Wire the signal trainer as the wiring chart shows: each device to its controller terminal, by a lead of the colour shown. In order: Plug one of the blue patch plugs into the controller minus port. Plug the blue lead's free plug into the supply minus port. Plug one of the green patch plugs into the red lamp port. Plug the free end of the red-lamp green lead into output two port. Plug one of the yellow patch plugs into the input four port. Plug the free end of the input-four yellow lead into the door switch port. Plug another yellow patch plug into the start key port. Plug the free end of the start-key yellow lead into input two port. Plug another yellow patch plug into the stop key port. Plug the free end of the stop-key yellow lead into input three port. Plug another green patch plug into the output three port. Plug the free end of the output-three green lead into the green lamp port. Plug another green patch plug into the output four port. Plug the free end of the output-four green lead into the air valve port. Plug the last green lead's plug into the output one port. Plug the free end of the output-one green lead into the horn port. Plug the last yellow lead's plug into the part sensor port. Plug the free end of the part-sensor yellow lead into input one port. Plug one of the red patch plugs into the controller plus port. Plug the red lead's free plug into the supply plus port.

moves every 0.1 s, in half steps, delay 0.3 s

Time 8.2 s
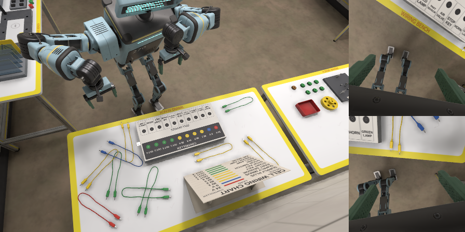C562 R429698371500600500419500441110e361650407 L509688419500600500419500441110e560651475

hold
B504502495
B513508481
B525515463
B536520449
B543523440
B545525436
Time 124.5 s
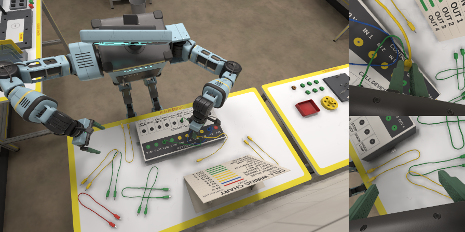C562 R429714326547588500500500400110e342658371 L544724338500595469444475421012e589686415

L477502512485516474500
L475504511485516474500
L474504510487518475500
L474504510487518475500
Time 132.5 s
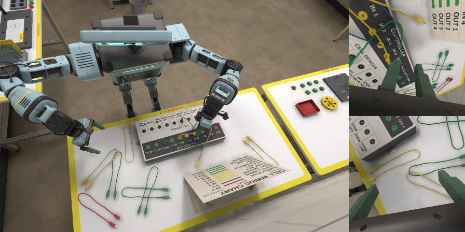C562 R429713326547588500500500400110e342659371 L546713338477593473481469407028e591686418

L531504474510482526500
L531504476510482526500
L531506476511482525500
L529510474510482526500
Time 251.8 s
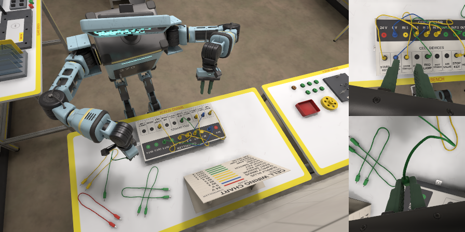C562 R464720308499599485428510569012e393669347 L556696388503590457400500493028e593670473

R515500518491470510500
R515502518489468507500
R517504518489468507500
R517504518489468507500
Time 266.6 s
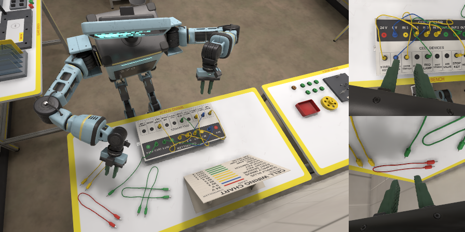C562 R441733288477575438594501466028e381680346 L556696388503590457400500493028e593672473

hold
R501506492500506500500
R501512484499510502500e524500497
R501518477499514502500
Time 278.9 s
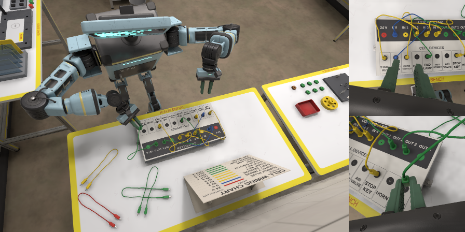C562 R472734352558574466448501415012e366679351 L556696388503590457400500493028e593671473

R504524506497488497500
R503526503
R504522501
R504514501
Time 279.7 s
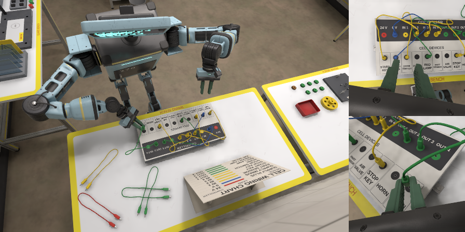C562 R474741355567570474463500407012e365685351 L556696388503590457400500493028e593671473

hold
hold
hold
hold
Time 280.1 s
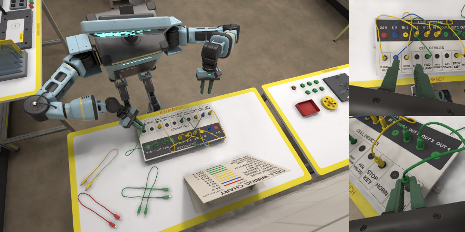C562 R474742355567570474463500407012e365686351 L556696388503590457400500493028e593671473

hold
hold
R502506501
R502512501
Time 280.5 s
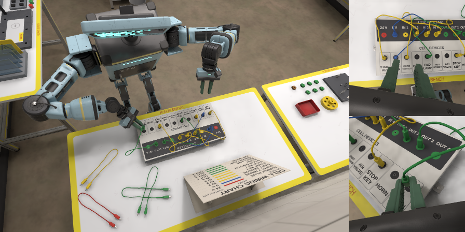C562 R474742355567570474463500407012e365686351 L556696388503590457400500493028e593671473

R502512501
R499508502
R499508502
R500506500
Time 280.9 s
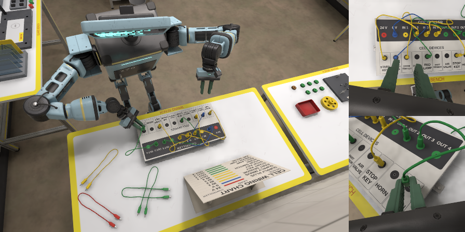C562 R474743355567570474463500407012e365687351 L556696388503590457400500493028e593671473

R500506500
R500506500
R500506500
R500508500500500500500
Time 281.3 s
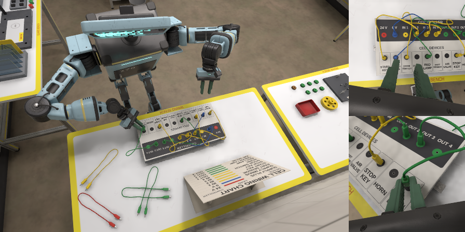C562 R474745355567570474463500407012e365688351 L556696388503590457400500493028e593671473

hold
hold
hold
hold
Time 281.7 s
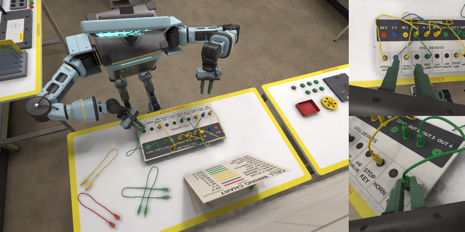C562 R474745355567569473463500407012e365688351 L556696388503590457400500493028e593671473

hold
hold
R503506499
R503510499
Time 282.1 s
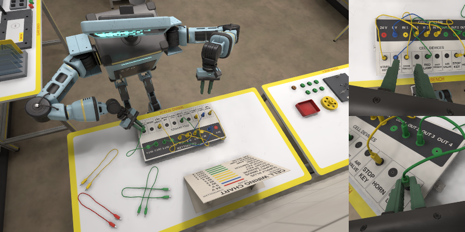C562 R474746355567570473463500407012e365689351 L556696388503590457400500493028e593671473

R503514499
R503516499
R503518499
R503522499
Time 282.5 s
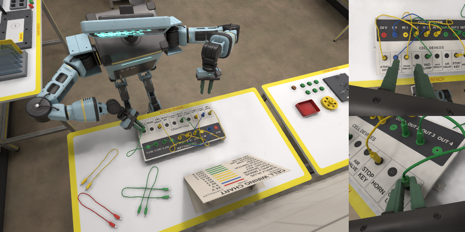C562 R474747355567570473463500407012e365689351 L556696388503590457400500493028e593671473

R503520499e507504498
R503522499
hold
hold
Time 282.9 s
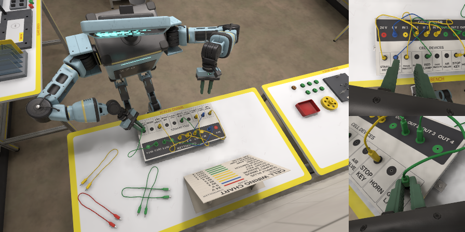C562 R474748355568568473463499407012e365691351 L556696388503590457400500493028e593671473

hold
hold
hold
hold
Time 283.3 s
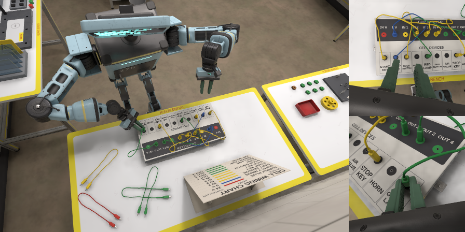C562 R474748355568568473463499407012e365690351 L556696388503590457400500493028e593671473

hold
hold
R503512499
R503504499503500503516
R503502499
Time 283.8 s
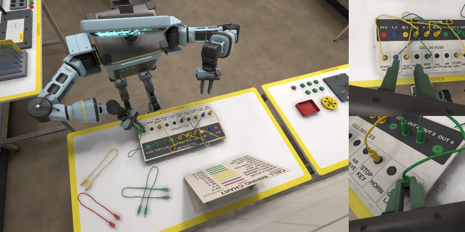C562 R474748355568568473463499407012e365690351 L556696388503590457400500493028e593671473

hold
hold
hold
hold
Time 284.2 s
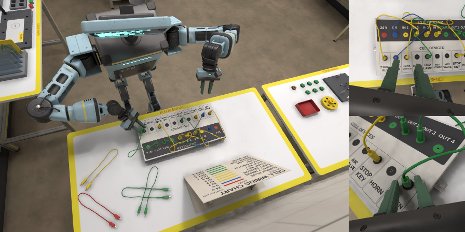C562 R475749355567569474463500407028e366690351 L556696388503590457400500493028e593671473

R495492503
R488484505500500500503
R480474508
R475464511500500500495
R474450510
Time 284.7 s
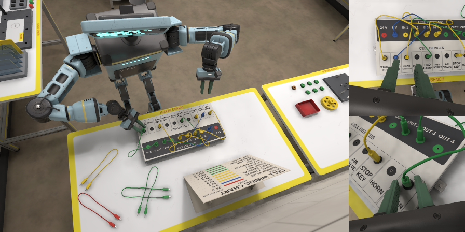C562 R474748355567569474463500407028e365689351 L556696388503590457400500493028e593671473

R472438508
R478424503
R484416497502504501500e477444518
R491430489506516502500 Le500502500
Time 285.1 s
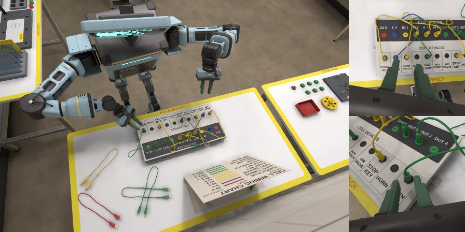C562 R469740357567569474463500407026e359685353 L556696388503590457400500493028e593671473

R498456480511526504500e516462497
R502476480515532507500 Le499510496
R505474477511532504500e533468489
R502490482513532504500 Le501510496
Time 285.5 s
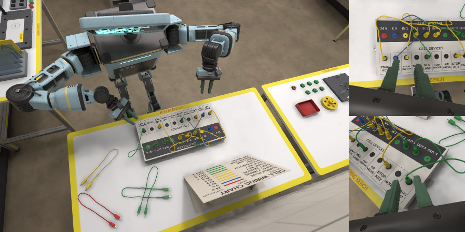C562 R465723356564571471456503410026e355674356 L556697388503591458400500493028e593671473

R505482478511532504500
R504494480515534507500
R504488480513534504500
R504490482513532504500e533476496
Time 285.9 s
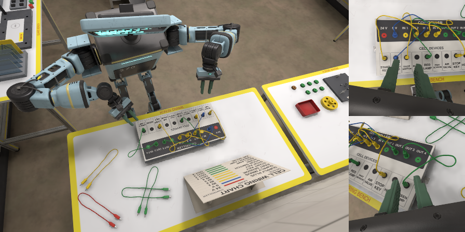C562 R466718352555575464438508422026e360669355 L556696387503590457400500493028e593671473

R504490482511532504500 Le499500502
R504490482511532504500
R504490482513532504500
R501496484515532507500
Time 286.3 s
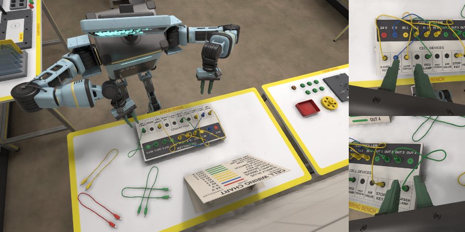C562 R467716348543581460420513441026e368665353 L556697388503590457400500493028e593672473

R504492482513532504500
R505490485511532504500
R503490484511532504500
R503492484513532504500
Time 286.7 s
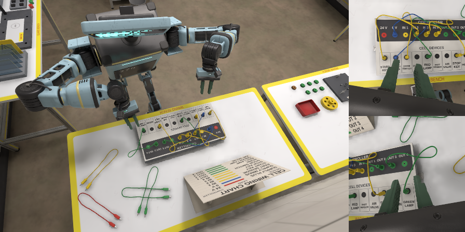C562 R467714344528587460407515467026e377661351 L556696388503590457400500493028e593671473

R505492485513532504500
R505492485513532504500
R505492485511532504500
R505494485512532502500e527488500
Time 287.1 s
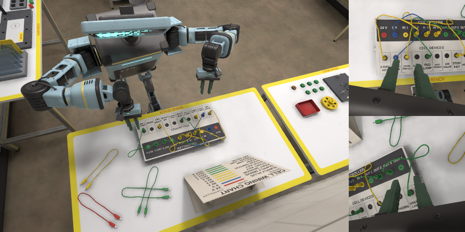C562 R468712340518591462402515489026e382659351 L556696388503590457400500493028e593671473

R505494483513532500500
R505494483511532499500
R507496485511532499500
R507496485511534497500
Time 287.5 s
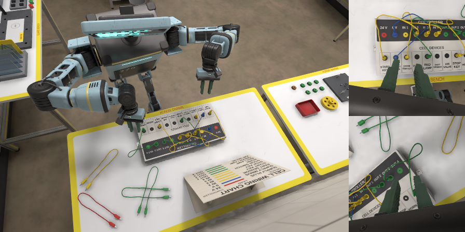C562 R469710337507595468402512515026e388657350 L556696388503590457400500493028e593671473

R507496483512534495500
R507498483510532495500
R507498483508532494500
R510500482508532494500
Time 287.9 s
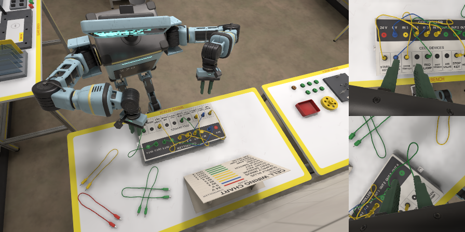C562 R470709334501597476409511540026e393657350 L556696388503590457400500493028e593671473

R511500485509532492500
R511502485507534490500
R509502484506530489500
R506502489502518494500
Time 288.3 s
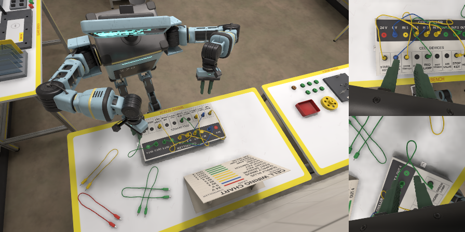C562 R472709329500599484424510564026e396658349 L556696388503590457400500493028e593671473

R501500496501506498500
hold
hold
R505502491502514494500e501496503
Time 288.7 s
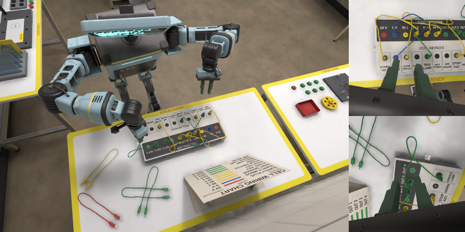C562 R474709327503599487437512577026e397659349 L556696388503590457400500493028e593671473

R509504484503528490500
R510504482504532489500
R512504481504532487500
R511506480503532484500
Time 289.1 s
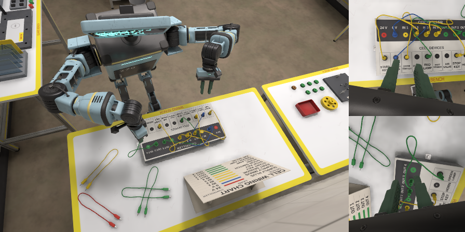C562 R474709326504599488441513580026e397659349 L556696388503590457400500493028e593671473

R511506480503532484500
R511506480502532486500
R512506481502532486500
R512506481502532486500
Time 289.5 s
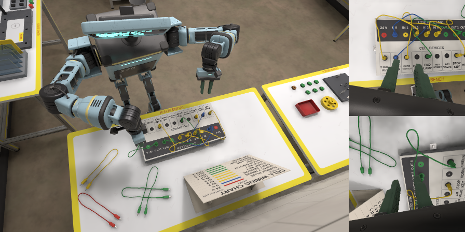C562 R477710322511599488463515592026e396661349 L556696388503590457400500493028e593672473

R511506480502532486500
R511506480500532485500
R511506480500530485500
R512506481502530486500
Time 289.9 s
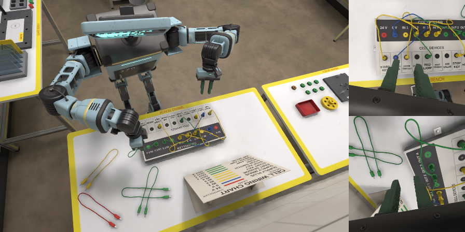C562 R480712317519597487492515598026e395663348 L556696388503590457400500493028e593672473

R511506478502532486500
R511506480500532485500e498498499
R511506480500532485500
R511506480500532485500
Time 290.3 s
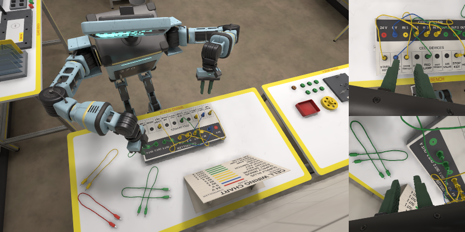C562 R482713313525595483514514598026e395664348 L556696388503590457400500493028e593672473

R509510480500532487500
R509506480498532487500
R508506482498532487500
R508508482500532487500
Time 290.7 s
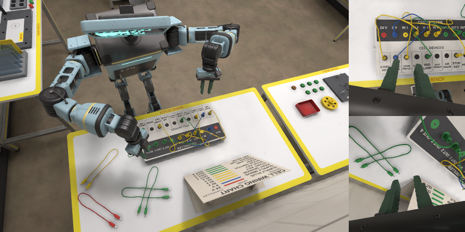C562 R484714309530592477539510592026e395665348 L556696388503590457400500493028e593671473

R508508482497532489500
R506510481497534491500
R505510483495534490500
R503510484494534492500e512492502
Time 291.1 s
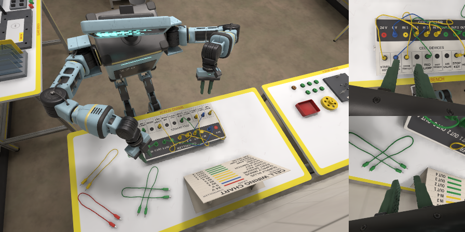C562 R486716305533589468561506579026e395666347 L556696388503590457400500493028e593671473

R500510485494534494500 Le501504498
R500512485492534493500e520496502
R500518487491534495500
R502506488489532494500
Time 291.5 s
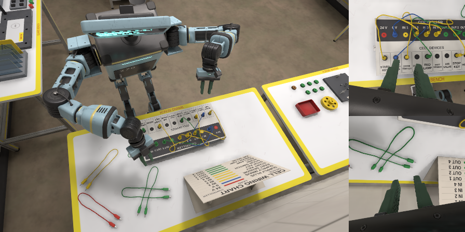C562 R487718301529586457579504561026e397665347 L556696388503590457400500493028e593671473

R499514489490532497500
R497514489492534498500
R497512489492534498500
R497512489490534497500
